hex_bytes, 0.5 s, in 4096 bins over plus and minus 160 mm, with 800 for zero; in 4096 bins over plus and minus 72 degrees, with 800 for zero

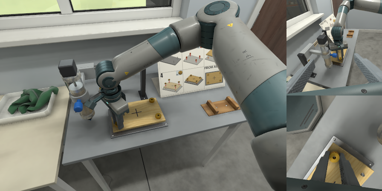R -107 517 358, 1 100 0, -66 0 75, 27. L -384 182 181, 71 44 55, 62 0 -79, 110. Base. Head -14 44. Camera 573, 0 70 72, 100 0 0

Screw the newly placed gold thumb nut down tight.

7F88027F67FA802B62FF9800800800800800800240800800800800800
